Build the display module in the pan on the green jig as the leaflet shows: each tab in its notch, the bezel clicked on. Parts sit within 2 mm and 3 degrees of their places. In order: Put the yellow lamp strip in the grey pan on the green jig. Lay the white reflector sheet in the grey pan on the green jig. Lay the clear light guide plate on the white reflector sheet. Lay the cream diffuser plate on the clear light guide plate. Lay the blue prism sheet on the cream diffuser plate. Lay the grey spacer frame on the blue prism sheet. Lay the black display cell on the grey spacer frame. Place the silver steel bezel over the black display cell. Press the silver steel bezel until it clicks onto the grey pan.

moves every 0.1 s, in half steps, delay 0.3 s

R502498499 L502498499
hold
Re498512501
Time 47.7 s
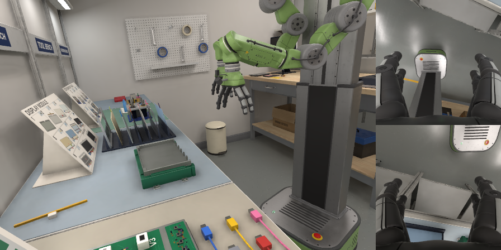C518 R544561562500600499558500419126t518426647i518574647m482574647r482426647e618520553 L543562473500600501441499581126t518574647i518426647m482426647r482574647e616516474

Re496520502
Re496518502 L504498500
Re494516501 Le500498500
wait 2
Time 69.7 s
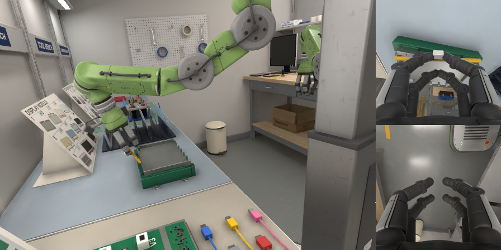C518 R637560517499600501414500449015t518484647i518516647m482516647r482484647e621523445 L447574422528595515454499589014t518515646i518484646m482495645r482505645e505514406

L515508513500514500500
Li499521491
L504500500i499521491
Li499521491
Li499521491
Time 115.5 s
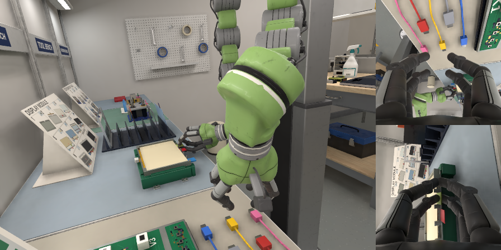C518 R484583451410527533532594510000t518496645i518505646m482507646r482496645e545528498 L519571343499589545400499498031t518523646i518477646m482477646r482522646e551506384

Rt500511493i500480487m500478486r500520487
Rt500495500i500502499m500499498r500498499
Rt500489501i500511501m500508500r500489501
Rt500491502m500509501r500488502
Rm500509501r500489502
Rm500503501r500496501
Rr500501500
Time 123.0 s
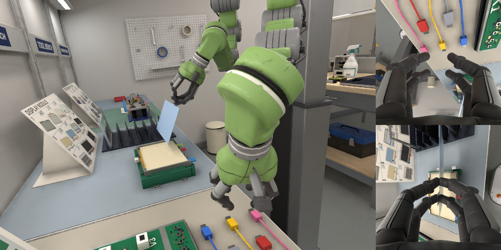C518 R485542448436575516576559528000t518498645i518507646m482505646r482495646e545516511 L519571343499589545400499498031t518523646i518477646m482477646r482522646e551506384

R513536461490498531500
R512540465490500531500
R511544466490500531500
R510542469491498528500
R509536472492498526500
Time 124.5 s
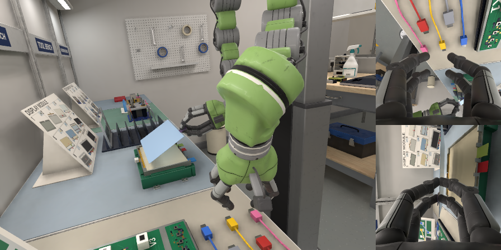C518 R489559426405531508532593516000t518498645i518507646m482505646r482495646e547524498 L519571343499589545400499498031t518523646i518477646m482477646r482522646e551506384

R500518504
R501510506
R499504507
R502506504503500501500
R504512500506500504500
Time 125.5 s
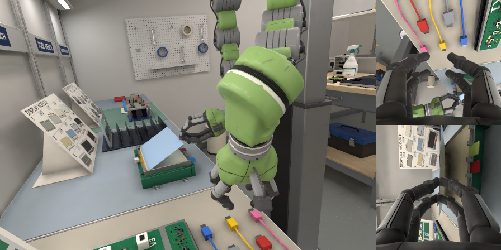C518 R489567427405530508531594515000t518498645i518507646m482505646r482495646e547525496 L519571343499589545400499498031t518523646i518477646m482477646r482522646e551506384

R509542505497500499500
R507536506
R504526505
R504514503499500498500
hold
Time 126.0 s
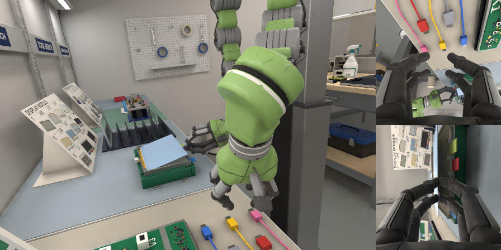C518 R492578427405531508532594512000t518498645i518507646m482505646r482495646e548526492 L519571343499589545400499498031t518523646i518477646m482477646r482522646e551506384

R502498504
hold
hold
R501506502
R501512502
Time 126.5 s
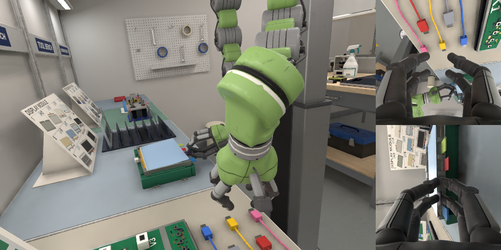C518 R492580427405531508532594511000t518498645i518507646m482506646r482495646e548526491 L519571343499589545400499498031t518523646i518477646m482477646r482522646e551506384

R498512501
R499512503
R501506502499500498500
hold
hold
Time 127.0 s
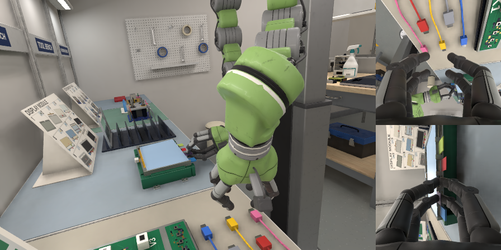C518 R492582427405531508532594511000t518498645i518507646m482506646r482495646e548526490 L519571343499589545400499498031t518523646i518477646m482477646r482522646e551506384

Rt500528480i500460469r500541467
Rt500519487i500469479m500467477r500531478
Rt500502497i500490494m500490493r500509494
Rt500489501i500507500m500507500r500492500
Rt500489501i500509501m500510500r500489501
Ri500509502m500510501r500488502
Rm500506501r500493501
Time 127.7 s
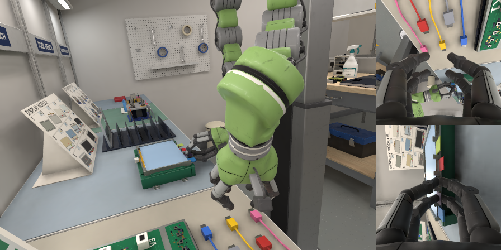C518 R492583427405531508532594511000t518495645i518506645m482507646r482494645e548526490 L519571343499589545400499498031t518523646i518477646m482477646r482522646e551506384

Rm500501500r500498500
Rr500501500
hold
R504498503
R517496503
R533490504
R540470510
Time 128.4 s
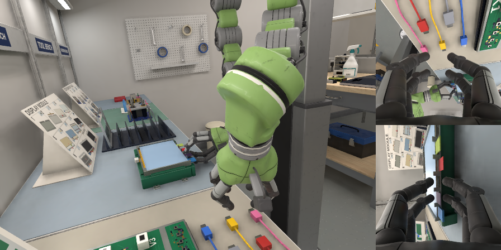C518 R492583427406532508533594511014t518485646i518515647m482516646r482484647e548526490 L519571343499589545400499498031t518523646i518477646m482477646r482522646e551506384

R534452517502500499500
R511438532507504492500
R485432549512506483500
R465442561518508478500
R455458563521510475500
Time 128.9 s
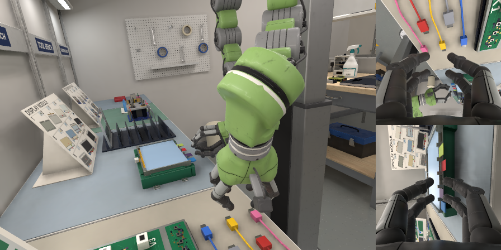C518 R499576430406533508534593512014t518485646i518515647m482516646r482484647e549526498 L519571343499589545400499498031t518523646i518477646m482477646r482522646e551506384

R449464561522510472500
R449464561522510472500
R450466563525510473500
R450466563525512473500
R447468567522512472500
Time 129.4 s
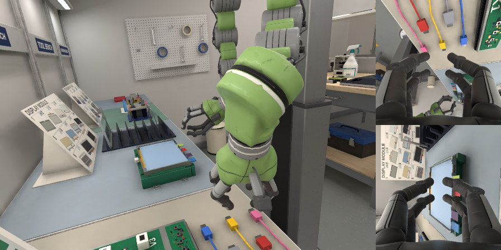C518 R488564446418552522557579524014t518485646i518515647m482516646r482484647e545523510 L519571343499589545400499498031t518523646i518477646m482477646r482522646e551506384

R447470567522510472500
R448470564524510471500
R448468564524510471500
R448468564524510471500
R450468568524510471500
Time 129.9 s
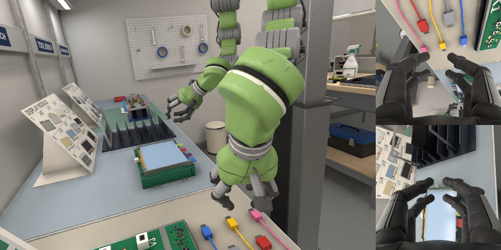C518 R475556463437565541577555533014t518485646i518515647m482516646r482484647e543518510 L519571343499589545400499498031t518523646i518477646m482477646r482522646e551506384

R448468577522508472500e470466483
R445468590519508475500e472468491
R448474597515508480500
R455482601513506485500
R458486604511502490500
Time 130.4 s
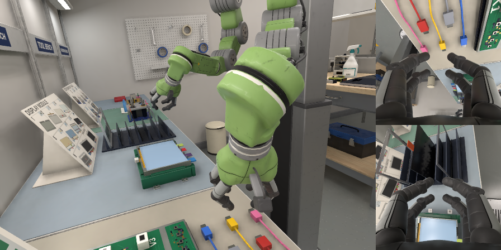C518 R461549482459569560591524534014t518485646i518515647m482516646r482484647e536510505 L519571343499589545400499498031t518523646i518477646m482477646r482522646e551506384

R463486604506502495500
R465486605505502496500
R464488603505502496500
R463490606505500496500
R463492606505500497500
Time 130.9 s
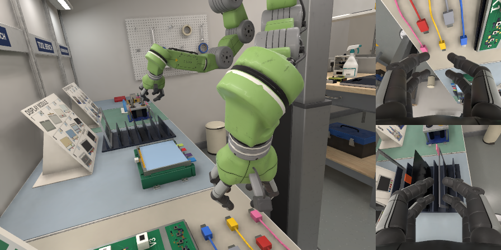C518 R449544509470568567594511532014t518485646i518515647m482516646r482484647e534510509 L519571343499589545400499498031t518523646i518477646m482477646r482522646e551506384

R463504599505500496500
R464520588505502496500
R470536567505500496500
R479546545503500496500
R493544523
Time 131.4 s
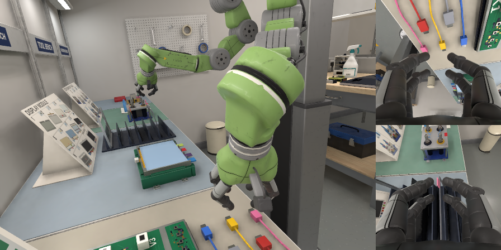C518 R439544535474567570595505531014t518485646i518515647m482516646r482484647e530512512 L519571343499589545400499498031t518523646i518477646m482477646r482522646e551506384

R502536510
R506520504501498502500
hold
hold
hold
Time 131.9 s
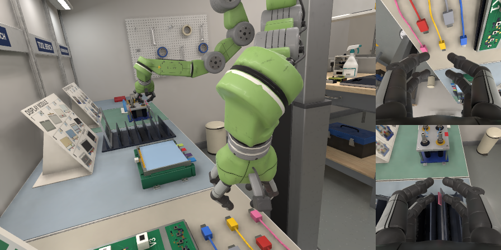C518 R435555543476566571595502530014t518485646i518515647m482516646r482484647e528514513 L519571343499589545400499498031t518523646i518477646m482477646r482522646e551506384

R501498502t500502500i500497500m500498500r500503500
Rt500505500i500495500m500495500r500505500
Ri500495500r500505500
R504498503t500505500i500495500m500495500r500506500
Rt500505500i500495500m500495500r500506500
